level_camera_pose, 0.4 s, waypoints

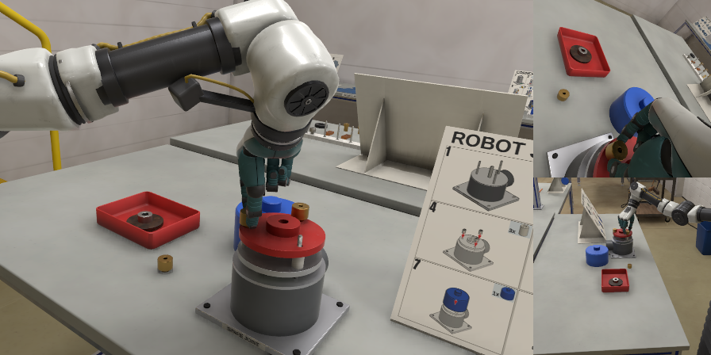R -4 235 521, 0 100 0, -16 0 99, 8, tips 15 31 124, 16 65 125, 7 43 69, -10 40 61, -21 40 56. Base. Camera 387, 3 33 94, 100 -8 0
R499559380500600500484500599008t500500500i500500500m500500500r500500500l500500500 B500500500

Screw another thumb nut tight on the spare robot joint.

R499559380500600500494500600000t501512496i502488496m500500496r500501497l500501497
